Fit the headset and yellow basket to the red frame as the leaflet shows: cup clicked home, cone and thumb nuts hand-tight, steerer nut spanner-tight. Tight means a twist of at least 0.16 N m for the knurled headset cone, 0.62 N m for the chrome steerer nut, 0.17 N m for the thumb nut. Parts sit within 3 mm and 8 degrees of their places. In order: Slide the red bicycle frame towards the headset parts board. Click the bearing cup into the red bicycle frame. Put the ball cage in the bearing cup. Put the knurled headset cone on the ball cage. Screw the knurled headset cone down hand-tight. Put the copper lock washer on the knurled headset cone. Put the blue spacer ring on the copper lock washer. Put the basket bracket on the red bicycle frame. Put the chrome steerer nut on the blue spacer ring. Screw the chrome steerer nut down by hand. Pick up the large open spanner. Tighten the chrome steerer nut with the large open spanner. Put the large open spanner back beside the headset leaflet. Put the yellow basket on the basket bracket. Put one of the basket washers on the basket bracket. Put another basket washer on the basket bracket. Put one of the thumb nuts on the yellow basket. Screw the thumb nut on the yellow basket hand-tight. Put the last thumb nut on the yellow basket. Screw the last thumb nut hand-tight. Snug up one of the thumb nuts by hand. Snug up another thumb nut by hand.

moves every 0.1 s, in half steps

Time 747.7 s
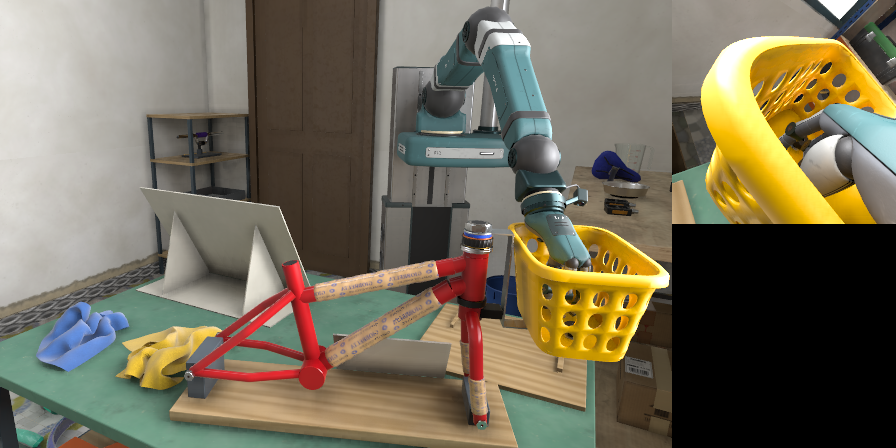C515 R583573423500600500505500400001t501536624i529558625m506544570e575465520

Rt513516498i492485495
Rt514510499i494489496
Rt515510499
Rt516511498
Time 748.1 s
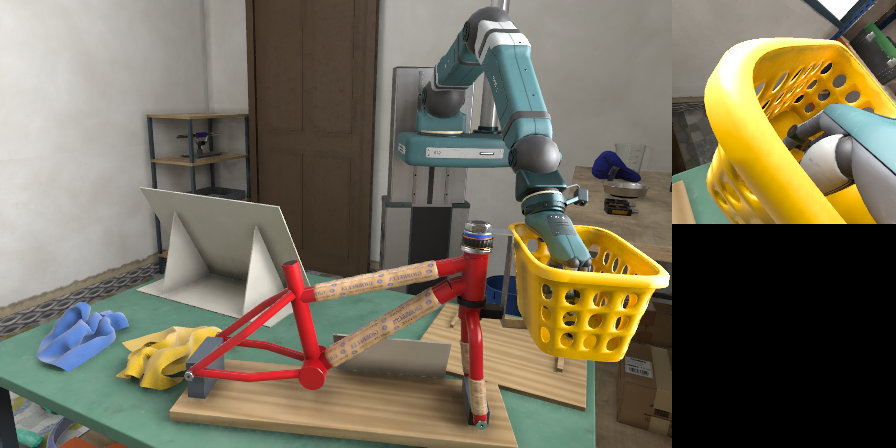C515 R583573423500600500505500400002t501535625i526559625m506544570e575465520

Rt516512497i495489495
Rt516513496i494488495
Rt517514495
Ri495487495
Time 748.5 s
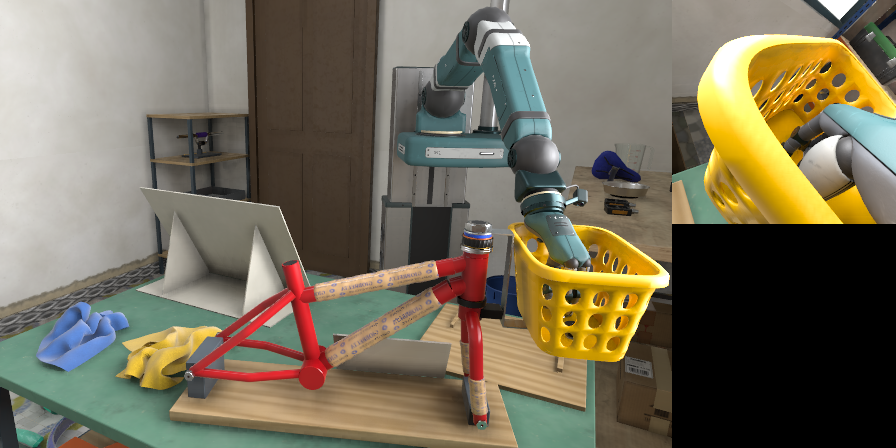C515 R583573423500600500505500400003t503534623i521560625m506544570e575465520

hold
hold
Rt512509498i499492497
Rt512499500i498502499
